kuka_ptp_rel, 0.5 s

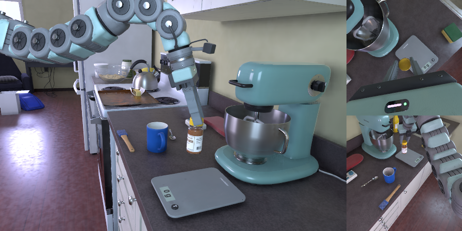R joints -13 23 29 12 20 -35 3, 750 -313 199, 28 -18 -94, -55 -83 0, 38. Torso joints 457. Base. Camera 441 -856 406, 37 87 -31, 92 -38 5

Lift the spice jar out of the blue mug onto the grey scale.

PTP_REL {A1 7.21, A2 0.67, A3 -3.46, A4 -3.17, A5 -2.12, A6 3.95, A7 -9.27}
GRIP(1.1)
